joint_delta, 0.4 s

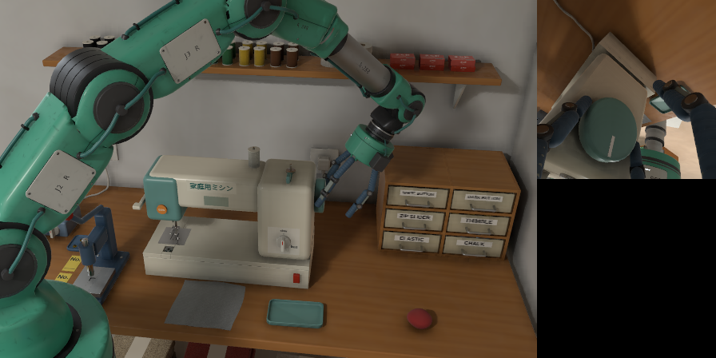R joints 0 46 12 70 15 80 131, 782 75 206, -45 26 -86, 55 -67 -49, 98. Torso joints 155. Camera -64 -799 948, 52 70 -49, 80 -60 0

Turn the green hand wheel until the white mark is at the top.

R490526488474468548545490
